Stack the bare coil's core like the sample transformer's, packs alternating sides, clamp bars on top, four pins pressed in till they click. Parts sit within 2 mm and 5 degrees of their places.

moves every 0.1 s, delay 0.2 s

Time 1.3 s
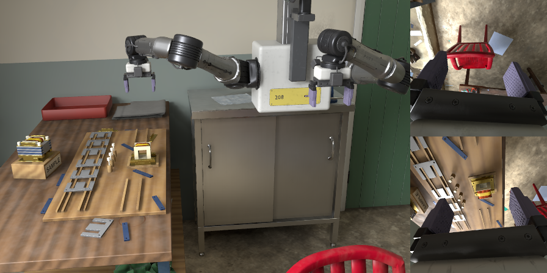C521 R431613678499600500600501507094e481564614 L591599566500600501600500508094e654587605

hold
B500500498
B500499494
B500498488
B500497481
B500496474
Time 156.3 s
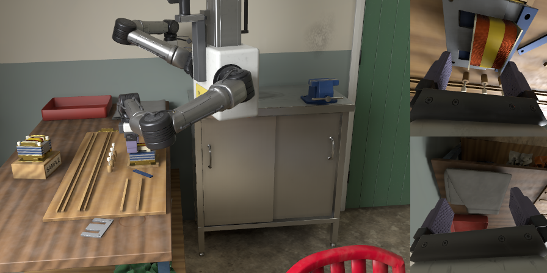C521 R449613837500600501535501406094e402564770 L428664649500600499509499400091e460619574

L510498504491500499500e488492511
L503501504493500499500e489493511
L501505502496500499500
L501506499
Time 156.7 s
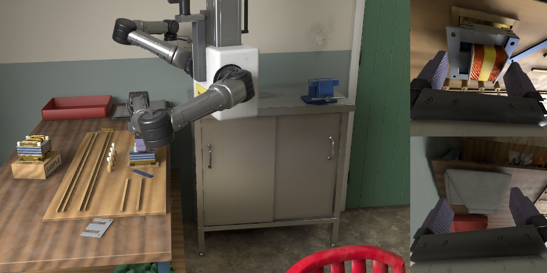C521 R449613837500600501535501406094e402564770 L433663651501599490509490401094e457617577

L501503497
L500502496501500501500
L500502494503500501500
L500503492506500500500
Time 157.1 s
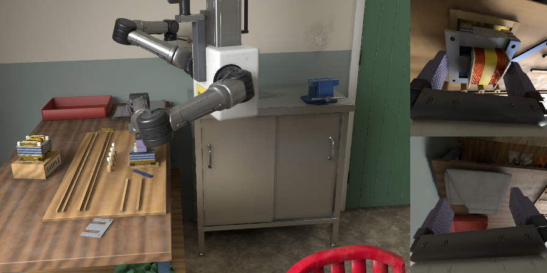C521 R449613837500600501535501406094e402564770 L433665650501599489509489401094e457618577

L500503492507500500500
L501503493507500501500
L501502495505500501500
L500501497503500500500
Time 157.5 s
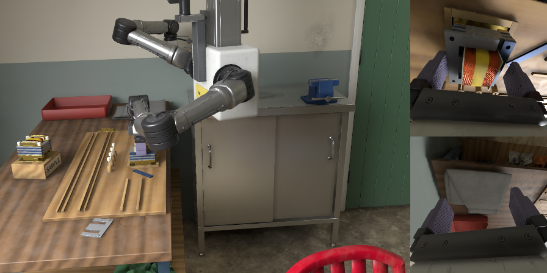C521 R449613837500600501535501406094e402564770 L434666647501600497509497400094e463620572

L500500498
hold
L500500500
L500497503
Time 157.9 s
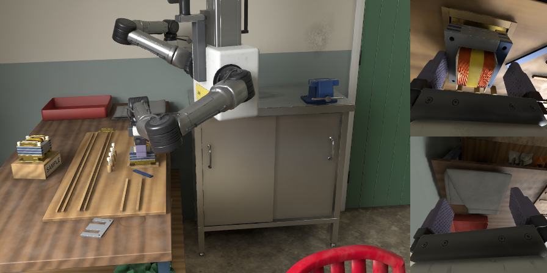C521 R449613837500600501535501406094e402564770 L434666646501600500509500400094e465620570

L500492505
L500485505
L500482503
L500484501
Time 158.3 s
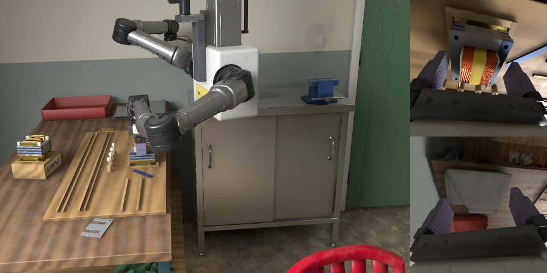C521 R449613837500600501535501406094e402564770 L434664647500600500509500400094e464620571

L500488501
hold
L500498500
hold
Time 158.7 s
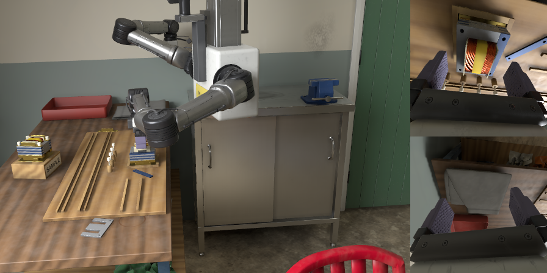C521 R449613837500600501535501406094e402564770 L434658648500600500509500400094e462616571

hold
L502497494500504500460
L505493486500508500460
L509492473500515500460
L512494463500522500500
L516497455500528500500
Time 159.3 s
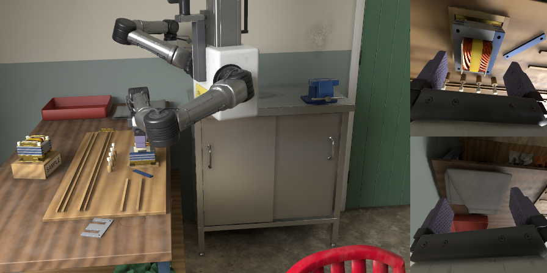C521 R449613837500600501535501406094e402564770 L435656644500600500502500400094e467614567

L518501450500530500460
L518510450499530500460
L517519454499529500463e549500476
L513528465500523500500e540503483
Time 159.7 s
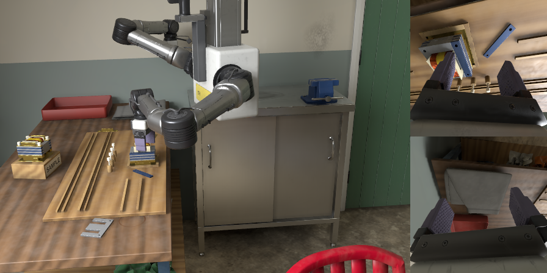C521 R449613837500600501535501406094e402564770 L442656625500600500463500407063e486612554

L509531476500516500500
L504527487
L502520495499503500500
L500511499
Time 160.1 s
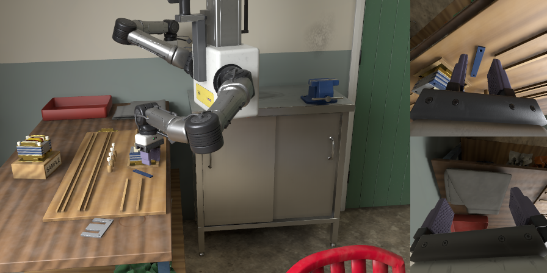C521 R449613837500600501535501406094e402564770 L447667612500600500437500422030e499615549

hold
hold
hold
L500508499
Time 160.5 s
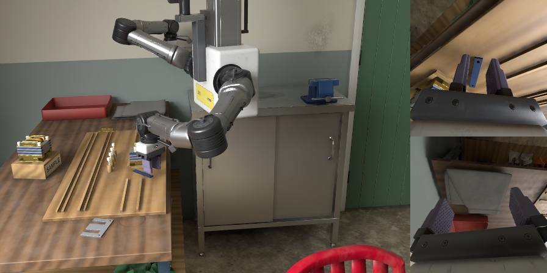C521 R449613837500600501535501406094e402564770 L447671611500600499437500423030e499616549

L500516499
L500520499
L500516500
L500510500
hold
